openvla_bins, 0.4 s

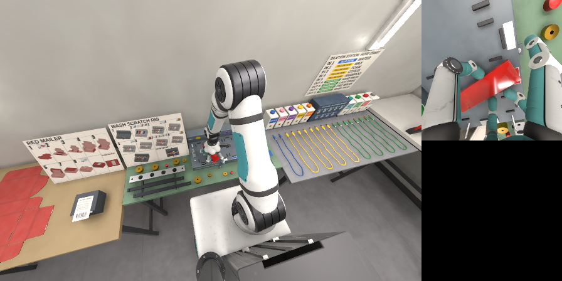R 9 97 937, 0 58 81, -84 45 -31, 48, tips 0 -34 136, 90 -29 144, 18 25 133, -17 26 133, -98 -33 141. Base. Head -14 54. Camera 872, 0 -58 -81

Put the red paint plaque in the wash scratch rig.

128 130 129 128 128 128 77 128 129 127 128 128 128 128 128 128 128 128 128 128 128 128 128 128 128 128 128
